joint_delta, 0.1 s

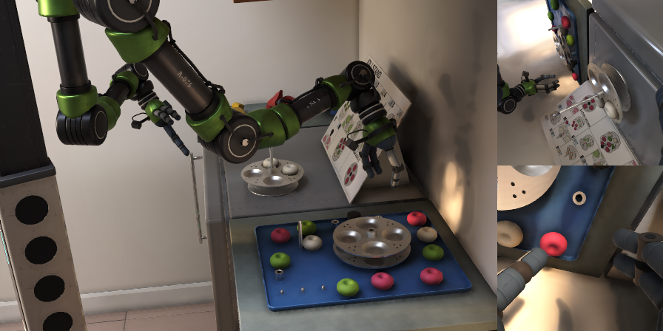R joints -8 27 75 -41 -96 -86, 660 -213 981, 16 1 -99, -2 100 1, 55, tips 0 -37 146, 12 36 147, -12 36 147. L joints 52 -9 107 34 -106 -136, 345 299 986, 18 -92 -35, 30 39 -87, 126, tips 0 75 145, 12 -74 147, -12 -74 147. Torso joints 747. Base. Camera -230 -1378 1704, 38 82 -42, 89 -45 -7

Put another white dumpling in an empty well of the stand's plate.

R563541417495514554501t500500500i500500500m500500500 B500500500
